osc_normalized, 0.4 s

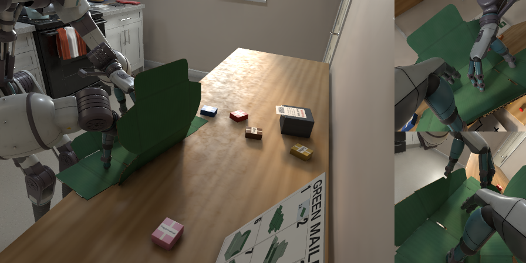R 619 -177 871, -6 4 -100, 9 100 4, 119, tips 22 -10 151, 30 130 153, 6 130 155. L 586 -39 929, 37 -10 -93, -89 24 -38, 119, tips 10 28 145, 33 -127 155, 3 -125 159. Base. Camera 1086 -780 1416, -29 80 -52, 92 38 7

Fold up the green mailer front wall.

[0.000, 0.000, 0.000, 0.000, 0.000, 0.000, -0.98, 0.000, 0.000, 0.000, 0.000, 0.000, 0.000, 0.001, 0.004, -0.007, 0.000, 0.000, 0.000, 0.000, 0.000, 0.000, -1.00, 0.058, 0.022, -0.007, 0.000, 0.000, 0.000, 0.000, 0.000, 0.000, 0.000, 0.000, 0.000]
